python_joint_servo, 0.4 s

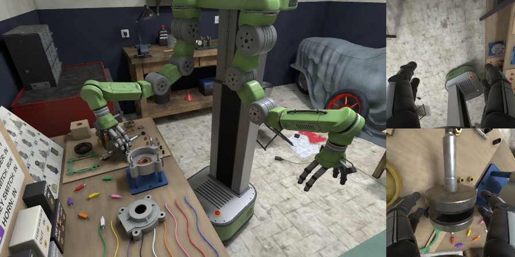R joints 2 12 43 49 148 138 29, 564 -133 68, -7 34 -94, -19 92 34, 116, tips 18 -66 147, 18 66 147, -18 66 146, -18 -66 146. L joints 85 -18 55 74 57 -144 120, 114 573 48, 0 0 -100, 85 -53 0, 126, tips 18 74 147, 18 -74 147, -18 -74 147, -18 74 147. Torso joints 689. Base. Camera 864 680 645, -58 -62 -52, -73 69 -1
right.servo_j([0.042, 0.218, 0.745, 0.857, 2.582, 2.414, 0.505])
right.gripper.move(0.116)
right.move_thumb(0.018, -0.066, 0.147)
right.move_index(0.018, 0.066, 0.147)
right.move_middle(-0.018, 0.066, 0.146)
right.move_ring(-0.018, -0.066, 0.146)
left.servo_j([1.486, -0.317, 0.961, 1.296, 1.000, -2.515, 2.099])
left.gripper.move(0.126)
left.move_thumb(0.018, 0.074, 0.147)
left.move_index(0.018, -0.074, 0.147)
left.move_middle(-0.018, -0.074, 0.147)
left.move_ring(-0.018, 0.074, 0.147)
torso.move(0.689)
base.move(0.000, 0.000, 0.000)

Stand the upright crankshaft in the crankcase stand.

right.servo_j([0.034, 0.217, 0.715, 0.870, 2.610, 2.373, 0.535])
right.gripper.move(0.117)
right.move_index(0.018, 0.065, 0.147)
